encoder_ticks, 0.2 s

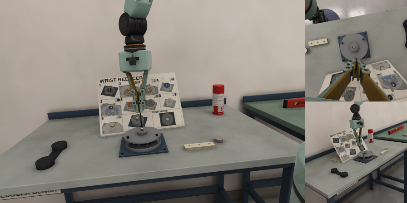R joints 55 33 114 0 33 54, 424 -559 147, 0 -1 -100, 95 -31 0, 4. Torso joints 153. Base. Camera 428 221 367, -8 -97 -25, -99 9 -6
2671,2419,3348,2043,2422,2661,4,153,0,0,2048

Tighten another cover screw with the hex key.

2672,2420,3345,2049,2429,2877,0,153,0,0,2048
